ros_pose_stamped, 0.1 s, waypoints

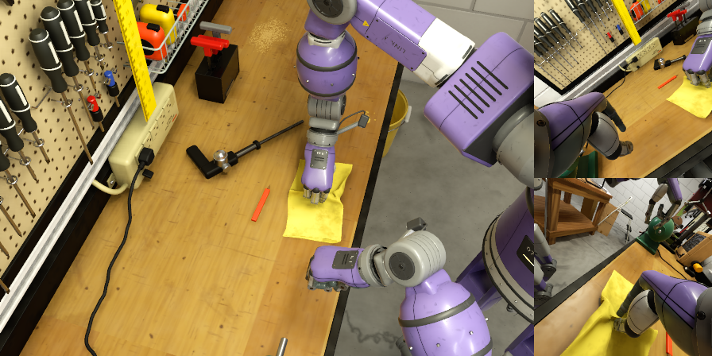R 213 -380 15, 0 0 -100, 63 78 0, 0, tips 15 30 124, 17 46 124, 6 44 67, -10 40 59. L 346 -148 140, 6 -7 -100, -67 73 -9, 10, tips 15 -29 124, 15 -64 125, 7 -44 74, -10 -40 66. Camera 644 217 1062, -27 -54 -80, -88 47 -2
right_pose: {position: {x: 0.2127, y: -0.3797, z: 0.0154}, orientation: {x: 0.335, y: 0.942, z: -0.001, w: 0.002}}
right_gripper: {position: 0.0000}
right_thumb: {thumb_x: 0.0146, thumb_y: 0.0301, thumb_z: 0.1241}
right_index: {index_x: 0.0175, index_y: 0.0458, index_z: 0.1238}
right_middle: {middle_x: 0.0065, middle_y: 0.0441, middle_z: 0.0672}
right_ring: {ring_x: -0.0100, ring_y: 0.0405, ring_z: 0.0593}
left_pose: {position: {x: 0.3463, y: -0.1478, z: 0.1400}, orientation: {x: -0.362, y: 0.931, z: -0.043, w: 0.017}}
left_gripper: {position: 0.0101}
left_thumb: {thumb_x: 0.0153, thumb_y: -0.0289, thumb_z: 0.1243}
left_index: {index_x: 0.0150, index_y: -0.0644, index_z: 0.1251}
left_middle: {middle_x: 0.0066, middle_y: -0.0436, middle_z: 0.0745}
left_ring: {ring_x: -0.0099, ring_y: -0.0405, ring_z: 0.0658}

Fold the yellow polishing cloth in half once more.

right_pose: {position: {x: 0.2127, y: -0.3799, z: 0.0159}, orientation: {x: 0.339, y: 0.941, z: -0.001, w: 0.002}}
right_thumb: {thumb_x: 0.0159, thumb_y: 0.0399, thumb_z: 0.1216}
right_index: {index_x: 0.0190, index_y: 0.0380, index_z: 0.1203}
right_middle: {middle_x: 0.0065, middle_y: 0.0441, middle_z: 0.0642}
right_ring: {ring_x: -0.0100, ring_y: 0.0415, ring_z: 0.0571}
left_pose: {position: {x: 0.3467, y: -0.1481, z: 0.1401}, orientation: {x: -0.363, y: 0.930, z: -0.047, w: 0.022}}
left_gripper: {position: 0.0106}
left_thumb: {thumb_x: 0.0155, thumb_y: -0.0279, thumb_z: 0.1238}
left_index: {index_x: 0.0147, index_y: -0.0643, index_z: 0.1250}
left_middle: {middle_x: 0.0065, middle_y: -0.0438, middle_z: 0.0746}
left_ring: {ring_x: -0.0099, ring_y: -0.0399, ring_z: 0.0656}
